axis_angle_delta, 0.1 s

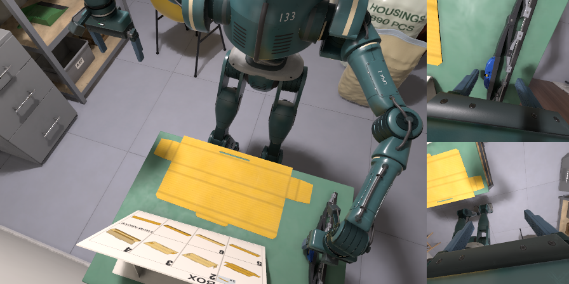R 326 -353 352, 0 0 -100, 0 -100 0, 110. L 594 335 30, 0 0 -100, 1 100 0, 80. Base. Camera 787 110 871, -45 -20 -87, -34 94 -4

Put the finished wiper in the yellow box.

right position: 0.0 0.0 0.0
left position: 0.0 0.0 -1.1; rotation: 0.62 -0.61 -0.50 0.1
base: 0.0 0.0 0.0
